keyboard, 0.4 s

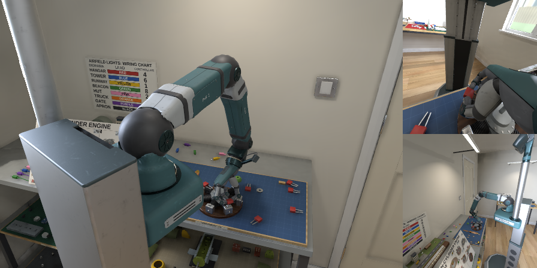R 95 723 831, 20 87 -46, -91 -1 -42, 11, tips 16 27 106, 18 62 108, 6 45 66. Base. Camera 794, 0 47 89, 100 1 0

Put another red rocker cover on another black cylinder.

> a4 f11 w1 k1 e1 l2 x2 thumb 1 -1 1 middle 0 -1 1
